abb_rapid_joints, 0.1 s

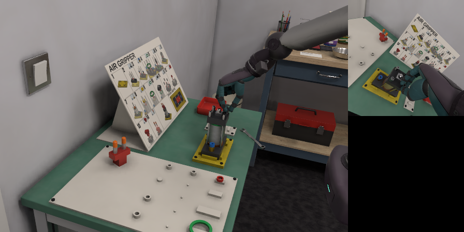R joints 24 1 10 120 19 24 -28, 469 -62 152, -1 0 -100, 100 -2 -1, 0, tips 15 38 124, 24 53 126, 6 54 125, -10 42 56, -22 42 51. Torso joints 634. Base. Camera 345 881 588, 27 -85 -46, -94 -33 6
MoveAbsJ [23.9,1.3,9.8,120.3,19.0,23.9,-27.8], vmax, fine, tool0;
g_MoveTo 0.5;
Set_thumb [15.1,38.1,123.7];
Set_index [23.8,53.2,125.5];
Set_middle [6.2,54.0,124.9];
Set_ring [-10.4,42.2,55.9];
Set_little [-22.1,41.5,50.9];
Set_torso [634.2];
Set_base [0.0,0.0,0.0];

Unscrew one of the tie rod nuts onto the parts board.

MoveAbsJ [27.7,3.5,9.3,118.1,36.6,31.0,-59.0], vmax, fine, tool0;
g_MoveTo 0.0;
Set_thumb [16.0,47.3,120.7];
Set_index [22.4,47.9,123.5];
Set_middle [6.0,49.6,122.9];
Set_ring [-10.6,42.4,55.8];
Set_little [-21.7,41.5,50.8];
Set_base [0.0,-0.1,0.0];
